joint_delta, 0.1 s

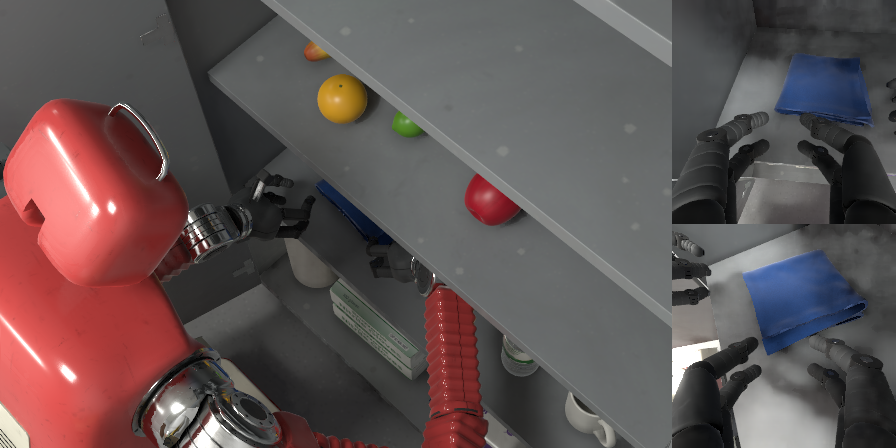R joints 52 33 -55 95 67 -53 64, 573 -36 453, 19 65 -74, 92 -38 -10, 56, tips 18 -36 147, 18 36 147, -18 36 147, -18 -36 146. L joints 1 0 -21 125 -26 -60 114, 504 143 474, 76 5 -64, 6 -100 -1, 34, tips 18 25 147, 18 -25 147, -18 -25 147, -18 25 147. Torso joints 145. Camera 30 -637 2071, 27 38 -88, 72 -69 -8

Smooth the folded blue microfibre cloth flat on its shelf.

R468523507586399503621501t500500500i500499500m500500500r500501500 L480503501519505493496501i500500500m500499499r500500500
